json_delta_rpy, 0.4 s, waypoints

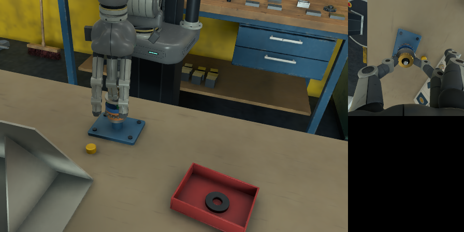R 530 141 136, 0 0 -100, 94 35 0, 35, tips 0 -31 175, 30 104 172, 0 27 177, -30 96 176. Camera 1144 482 565, -77 -23 -59, -34 94 8

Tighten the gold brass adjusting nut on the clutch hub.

{"arm": {"position": {"x": -1.2, "y": -0.1, "z": 1.9}, "rotation": {"roll": -0.1, "pitch": 0.0, "yaw": -46.7}, "grip": 0.13, "thumb": {"thumb_x": 0.0, "thumb_y": 19.9, "thumb_z": -7.0}, "index": {"index_x": 0.0, "index_y": -7.3, "index_z": 3.3}, "middle": {"middle_x": 0.0, "middle_y": -31.6, "middle_z": -13.0}, "ring": {"ring_x": 0.0, "ring_y": -0.8, "ring_z": 0.3}}}
